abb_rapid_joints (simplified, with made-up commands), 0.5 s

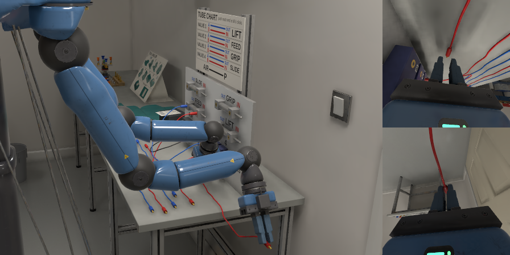R joints 1 20 76 -35 -95 85, 562 -353 74, 0 -57 -82, 100 1 0, 11. L joints -15 28 60 -30 -95 102, 588 195 46, 2 51 -86, -100 4 0, 19. Torso joints 740. Base. Camera -2 -1279 734, 33 89 -31, 94 -34 2
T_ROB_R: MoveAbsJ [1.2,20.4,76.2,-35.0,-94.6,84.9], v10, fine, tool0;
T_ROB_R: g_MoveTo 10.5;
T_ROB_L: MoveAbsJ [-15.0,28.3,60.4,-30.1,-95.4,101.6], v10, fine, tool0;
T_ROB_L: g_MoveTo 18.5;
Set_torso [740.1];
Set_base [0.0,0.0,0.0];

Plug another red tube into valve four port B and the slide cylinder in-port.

T_ROB_R: g_MoveTo 0.5;
T_ROB_L: MoveAbsJ [-17.0,29.5,51.6,-33.9,-90.3,106.4], v80, fine, tool0;
Set_base [-0.1,-0.2,0.0];
